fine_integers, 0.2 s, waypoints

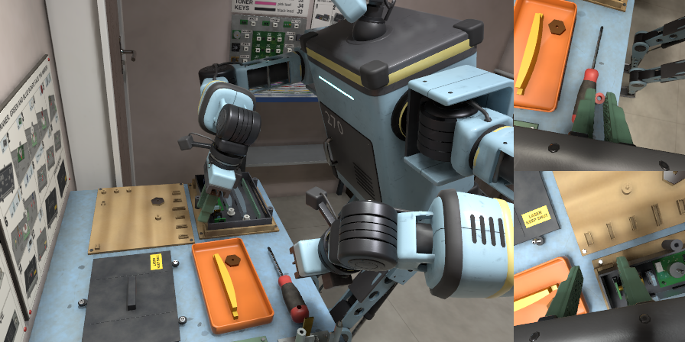R 472 89 920, 30 -3 -95, -13 -99 -1, 43. L 333 329 949, -2 -59 -81, -100 2 1, 12. Base. Camera 599 758 1399, -30 -82 -48, -95 29 9
47232,8852,92039,30892,-2109,4821,4252,33284,32936,94920,18350,-18719,5927,1191,0,0,0

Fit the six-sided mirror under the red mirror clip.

51684,110,92153,30668,-3307,4794,4252,33336,32880,94904,18494,-18716,5912,0,51,-54,6
